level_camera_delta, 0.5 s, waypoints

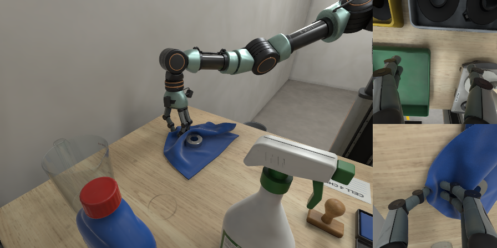R -35 375 553, 3 99 -11, 78 -9 -62, 20, tips 0 -19 145, 12 18 146, -12 18 147. L 578 305 -28, 0 100 0, -80 0 60, 126, tips 0 75 145, 12 -74 147, -12 -74 147. Camera 395, 0 53 85, 100 1 0

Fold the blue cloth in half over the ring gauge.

R503502498499500498483t500509500i500491500m500491500 L500500500500500500500
